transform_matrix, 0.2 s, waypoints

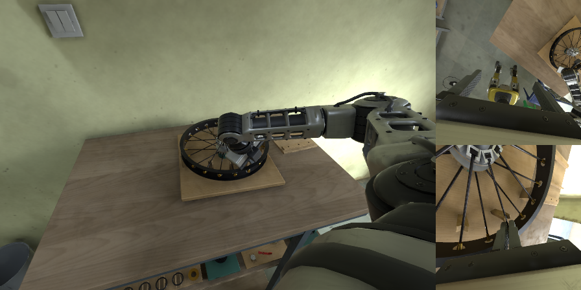R 380 -431 78, 1 -55 -83, 3 -83 55, 5. L 401 48 509, 0 0 -100, 0 -100 0, 110. Base. Head -39 39. Camera 106 -54 507, 60 -49 -63, -63 -77 0
right matrix: 0.999 0.030 0.010 0.380 0.031 -0.833 -0.552 -0.431 -0.008 0.552 -0.834 0.078; gripper: 0.005
left matrix: 1.000 0.003 0.001 0.401 0.003 -1.000 -0.001 0.048 0.001 0.001 -1.000 0.509; gripper: 0.110
base: 0.000 0.000 0.000
head: -0.686 0.681

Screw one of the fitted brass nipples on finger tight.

right matrix: 0.997 0.071 -0.005 0.381 0.064 -0.920 -0.386 -0.432 -0.032 0.384 -0.923 0.077; gripper: 0.000
left matrix: 1.000 0.002 0.001 0.400 0.002 -1.000 -0.001 0.048 0.001 0.001 -1.000 0.510
head: -0.684 0.680
